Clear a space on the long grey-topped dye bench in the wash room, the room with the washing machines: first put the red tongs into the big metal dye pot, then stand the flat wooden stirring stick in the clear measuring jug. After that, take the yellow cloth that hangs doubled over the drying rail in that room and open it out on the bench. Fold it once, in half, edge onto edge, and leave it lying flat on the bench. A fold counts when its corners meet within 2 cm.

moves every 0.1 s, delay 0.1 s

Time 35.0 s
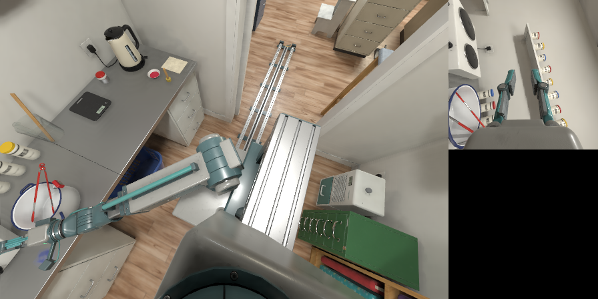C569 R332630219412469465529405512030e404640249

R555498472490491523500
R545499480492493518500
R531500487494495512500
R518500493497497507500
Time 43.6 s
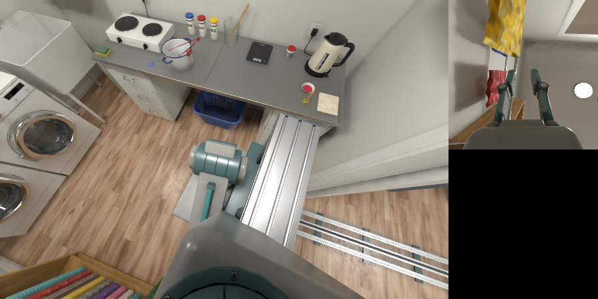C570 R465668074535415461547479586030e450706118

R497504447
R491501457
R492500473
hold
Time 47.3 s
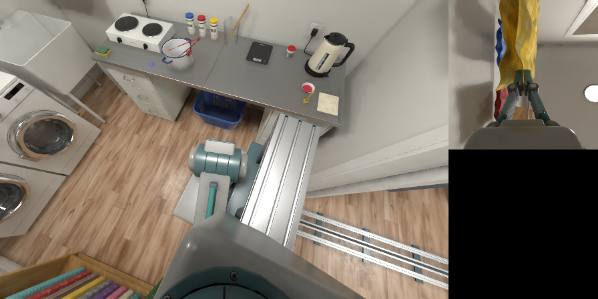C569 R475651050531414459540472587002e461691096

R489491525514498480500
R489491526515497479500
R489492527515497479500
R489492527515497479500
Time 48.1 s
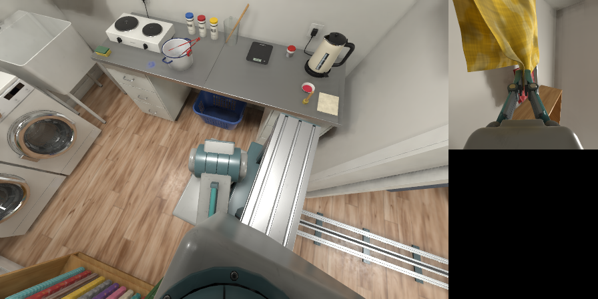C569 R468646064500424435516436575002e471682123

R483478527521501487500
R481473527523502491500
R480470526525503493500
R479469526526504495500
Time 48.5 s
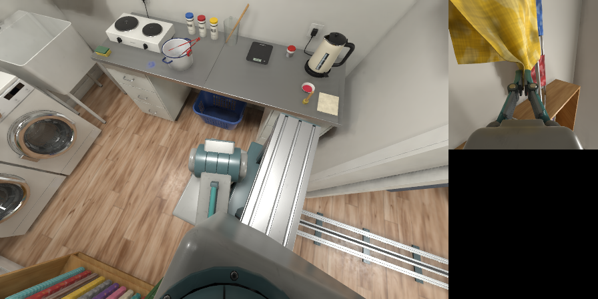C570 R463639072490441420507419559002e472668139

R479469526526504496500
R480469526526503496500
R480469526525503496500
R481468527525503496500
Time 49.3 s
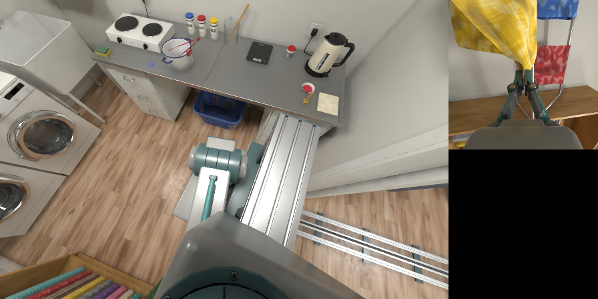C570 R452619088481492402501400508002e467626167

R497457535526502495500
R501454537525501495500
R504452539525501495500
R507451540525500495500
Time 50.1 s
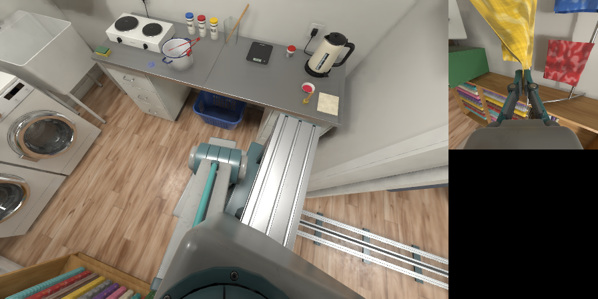C570 R453590111481546413491411455002e468578182

R507451546525501494500
R505453552524501494500
R502456557523502495500
R498465563522503495500
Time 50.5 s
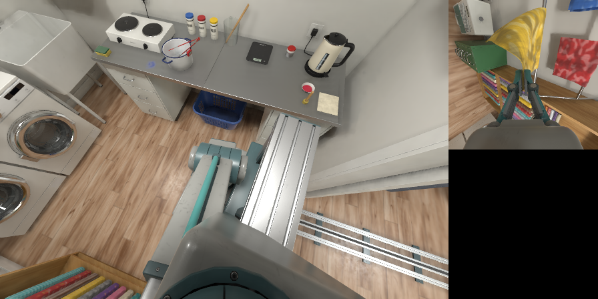C569 R455573128484569430485428432002e468549188

R495475568521504495500
R491492570519505495500
R489507570517506496500
R486520566515507496500
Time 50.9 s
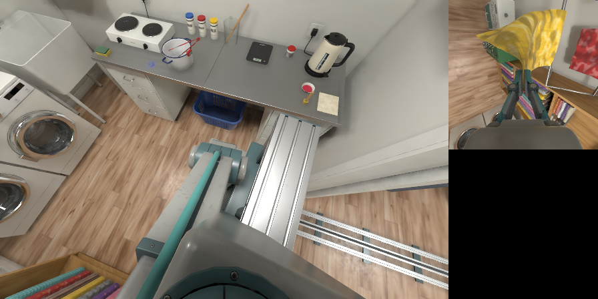C569 R462565151486582444479442421002e475536198

R486527561513507497500
R487526551510506497500
R490522539507505498500
R494514524
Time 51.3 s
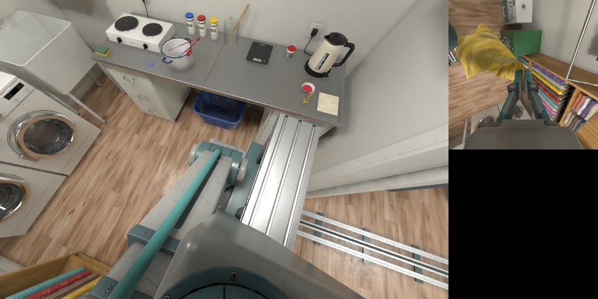C570 R450575165485588456471453416002e464541206

R497508512503502500500
hold
hold
hold
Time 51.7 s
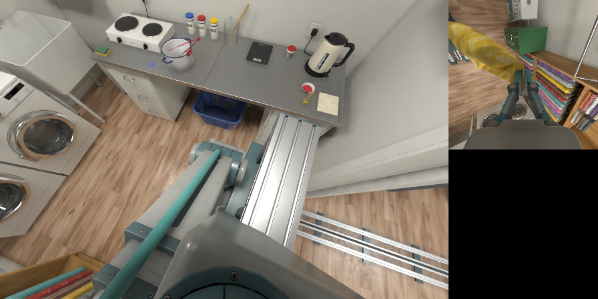C569 R457575174485590459470456415002e471541213

hold
hold
hold
hold
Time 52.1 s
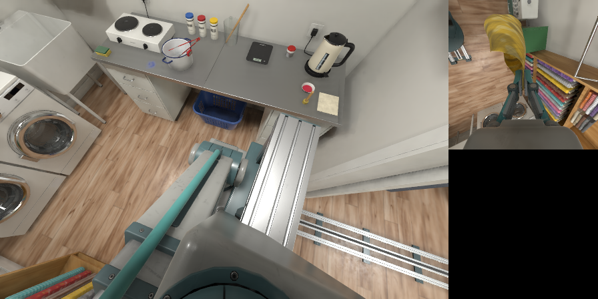C570 R449578170485590459469456415002e463544209

hold
hold
hold
hold
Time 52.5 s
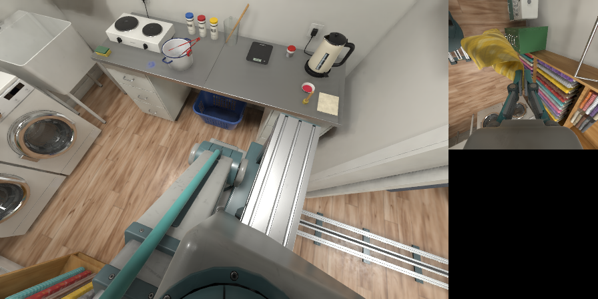C570 R449578170485590459469456415002e463544209

hold
hold
hold
hold
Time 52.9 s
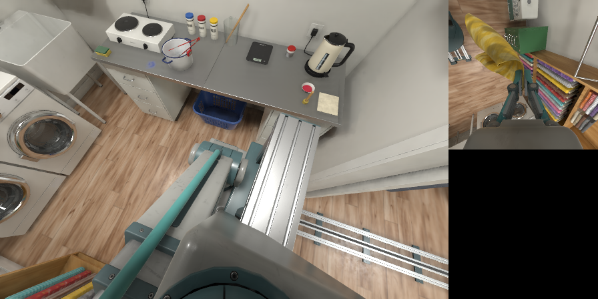C570 R449578170485590459469456415002e463544209

hold
hold
hold
hold
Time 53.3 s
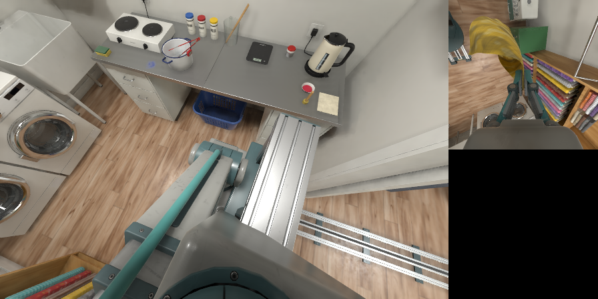C570 R449578170485590459469456415002e463544209

hold
hold
hold
hold
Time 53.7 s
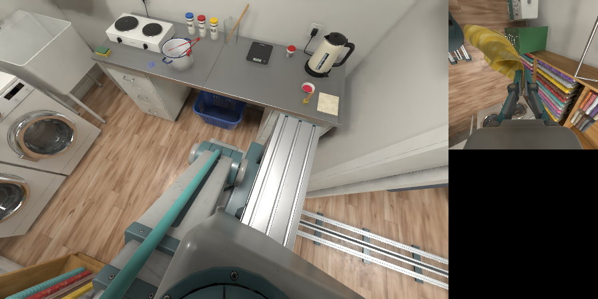C570 R449578170485590459469456415002e463544209

hold
hold
hold
hold
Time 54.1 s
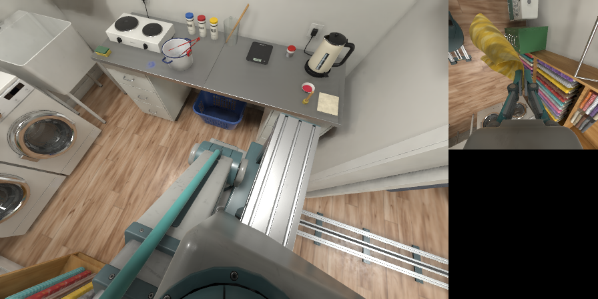C570 R449578170485590459469456415002e463544209

hold
hold
hold
hold
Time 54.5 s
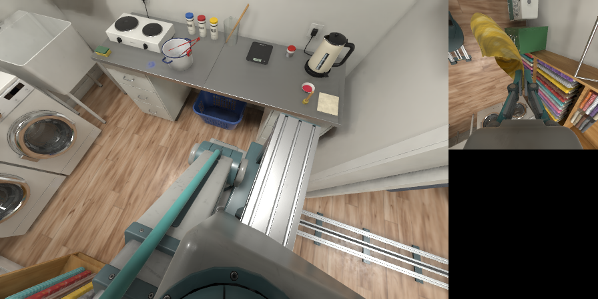C570 R449578170485590459469456415002e463544209

hold
hold
hold
hold
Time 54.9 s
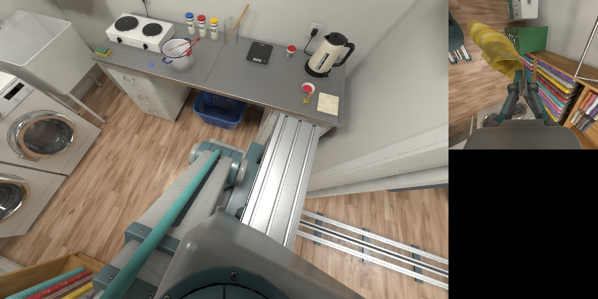C570 R449578170485590459469456415002e463544209

hold
hold
hold
R490500506500503500500
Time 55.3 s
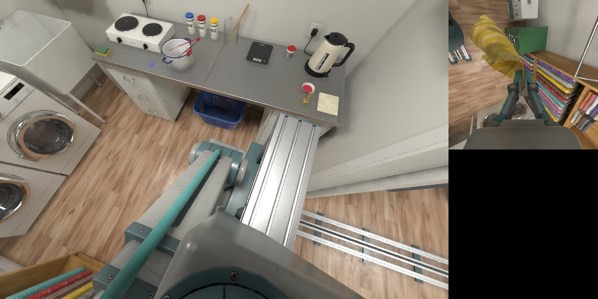C570 R449578170485590459469456415002e463544209

R478500513500506500500
R460500523500511499500
R445500533500516500500
R431500543500520500500
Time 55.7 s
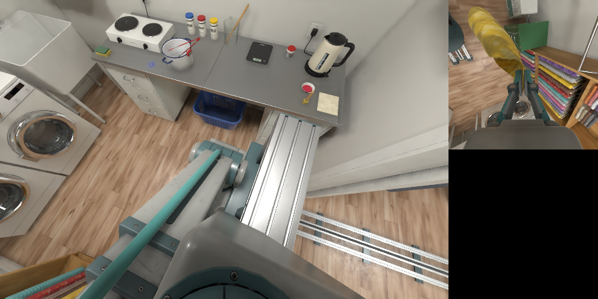C569 R442578174483590460463456418002e460544212

R421501552500524500500
R418503560501525500500
R418506566501527500500
R422510572502527500500
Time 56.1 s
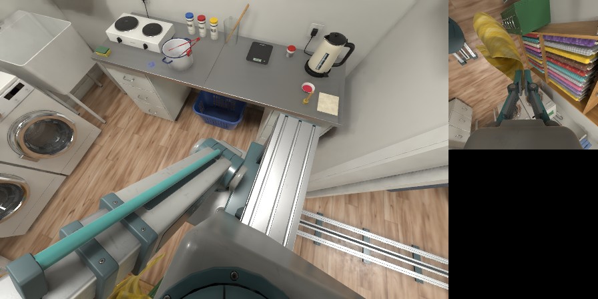C570 R415578192474590466442457431002e441545225

R427513577502527499500
R432516582503527499500
R438519585503527498500
R445522589503527498500
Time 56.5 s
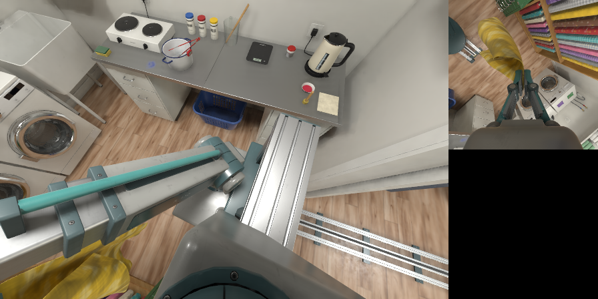C570 R396582213468591474426459446002e430547236

R452525592503526497500
R459527595503526496500
R464529597503526496500
R471530599503526496500
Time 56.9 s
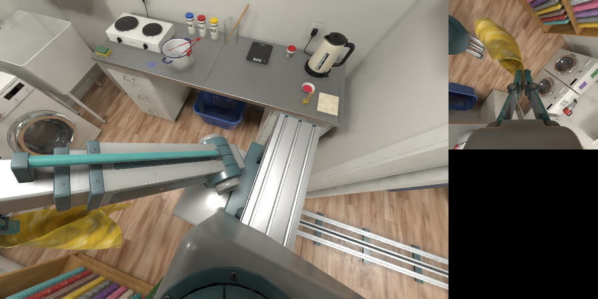C570 R381590241466593485413463468002e419553253

R478531600503526495500
R486530602502526495500
R493530602502526495500
R500530603501526495500
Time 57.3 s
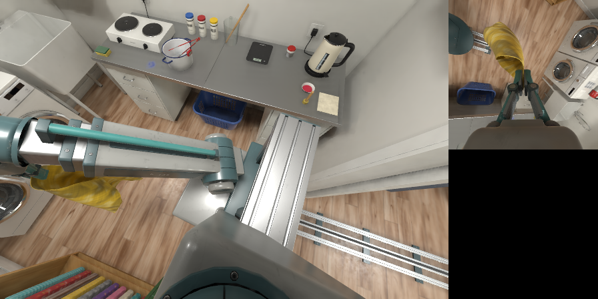C570 R374599271469595496406468492002e412560273

R506531602501526495500
R514530601501527495500
R520531600501527495500
R527530599500526495500
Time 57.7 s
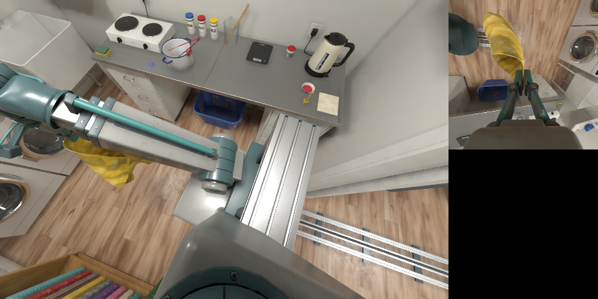C570 R377609306474597504406474521002e412568299

R533530597500526495500
R540530595499526495500
R546530591499526495500
R553530588498526495500
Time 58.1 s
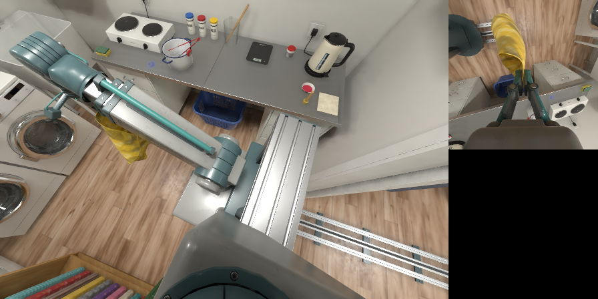C569 R393615335480598508412478543002e422571319

R558530584498526495500
R564530580498526495500
R569530576498526495500
R574530571497526495500
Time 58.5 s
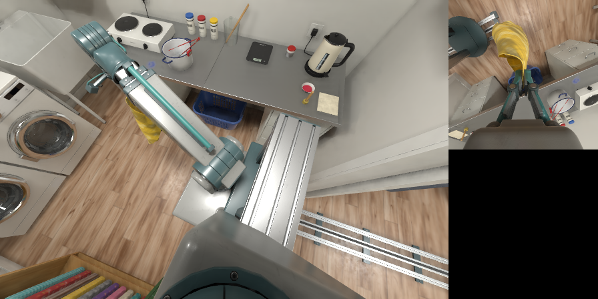C569 R413625364488599509428485568002e436580343

R578530566497526495500
R582530560497525496500
R586530555497525496500
R590530549496525496500
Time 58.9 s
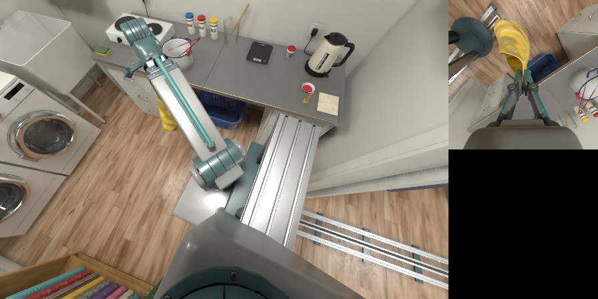C569 R433633381493599508446490583002e448585356

R593530543496526497500
R596531535495526497500
R598531528496526497500
R600530521496526497500
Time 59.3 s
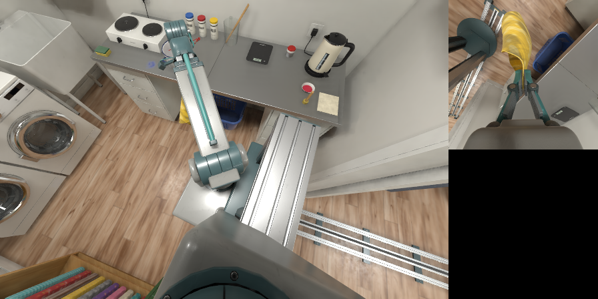C569 R462643395497600504470495595002e468592369

R601530515496526498500
R602530508495526498500
R602530501495525499500
R601531495494525499500
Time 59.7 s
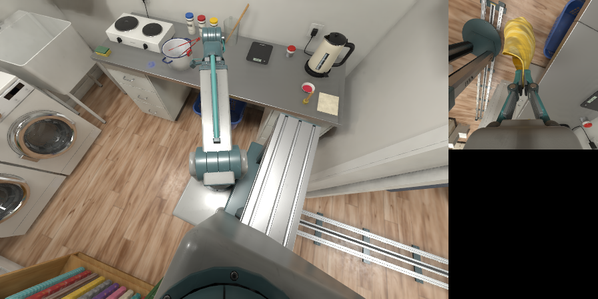C570 R486655396498600499498501600002e485602371

R600532490494523499500
R597534487493520499500
R594537485491517500500
R590540483490512501500
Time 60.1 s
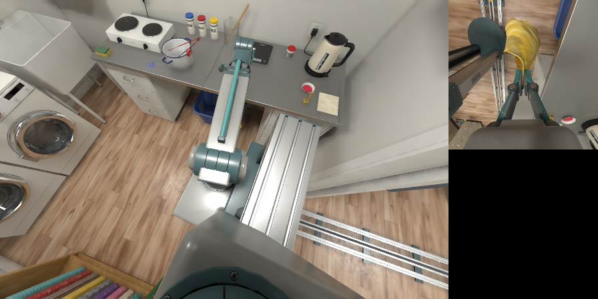C570 R517665393497600493521507597002e509610373

R587542482488508502500
R585544481487505503500
R579543481487504503500
R558533486490502502500
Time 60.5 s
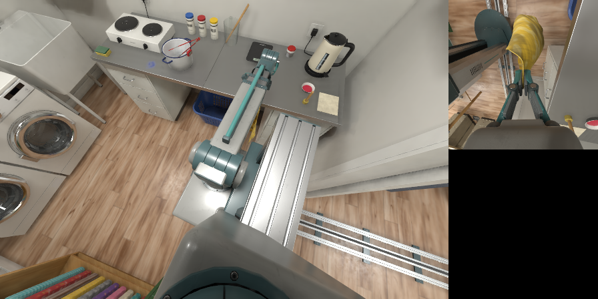C570 R543677387493598482530520593002e533620375

R534519491
R514508496
hold
hold
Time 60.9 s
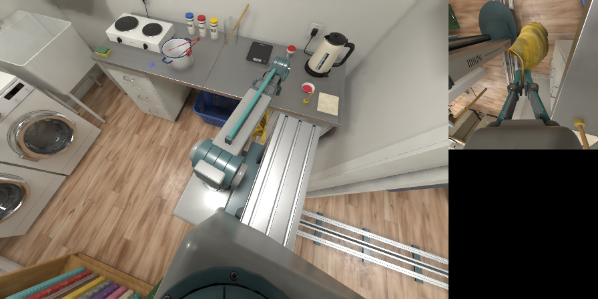C569 R561681389491596475530526592002e553625382

hold
hold
R518513507497501501500
R534525515494501502500
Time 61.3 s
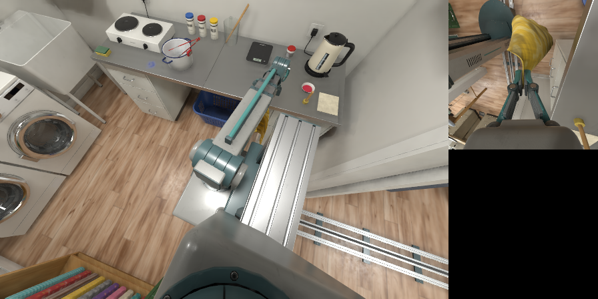C570 R555684385491596475531527591002e548628378

R540533529493501502500
R535532541493501502500
R526529549494500501500
R521526553495500501500
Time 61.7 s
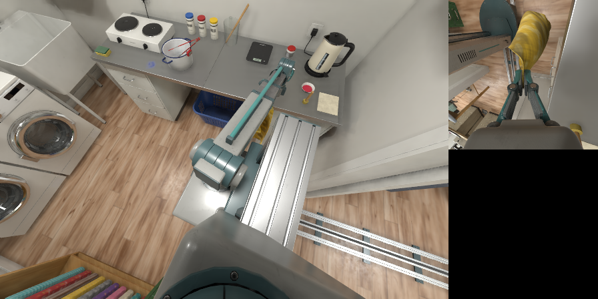C569 R572690398489594468530534589002e564633392

R520522555
R520517556498500501500
R519510557
R519505557
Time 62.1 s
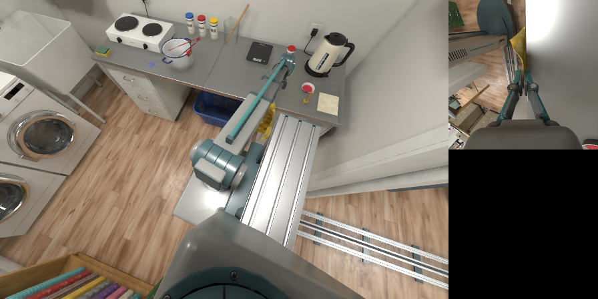C569 R578697415488593465530537588002e572640411

R519503557
R520501557
R520501558
R519500558
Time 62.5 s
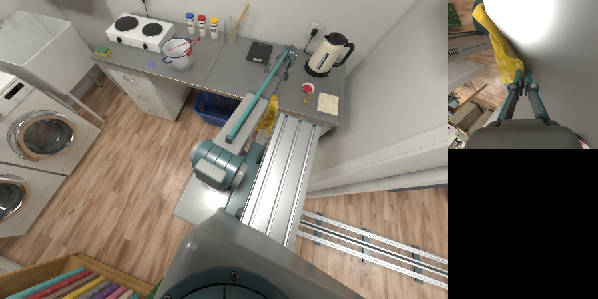C569 R578701427488593464530538588002e572645424

R518501558501499500500
R518501558501498500500
R517501558501497500500
R517500559501496500500
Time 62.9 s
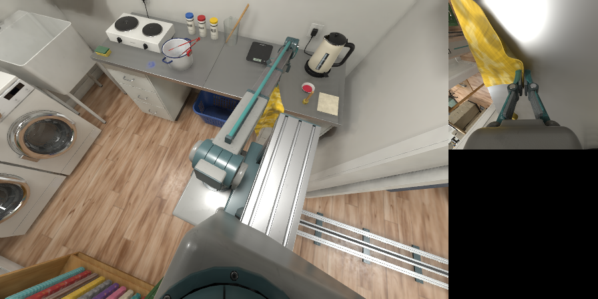C569 R584701445488593465529537588002e578645441

R516500559501494499500
R516500559502493499500
R514500559502492499500
R513500559502491500500
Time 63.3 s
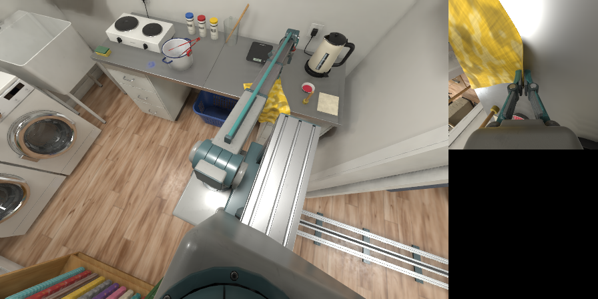C570 R590701465491593465523536590002e584645463

R508500559502489500500
R500500558502486500500
R483500549503482500500
R466500538503479500500
